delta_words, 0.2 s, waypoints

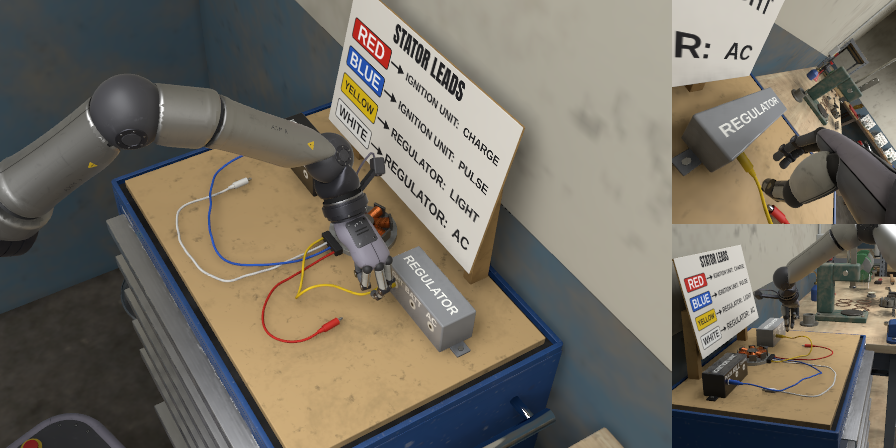R 50 999 870, 0 100 0, 53 0 -85, 23, tips 13 21 104, 20 57 106, 6 57 106, -8 34 55. Base. Camera 1067, 0 71 70, 100 0 0

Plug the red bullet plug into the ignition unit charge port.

R left 18 near 14 ccw 1 open 1t500500500i500500500m501501500r500500499 B500500500
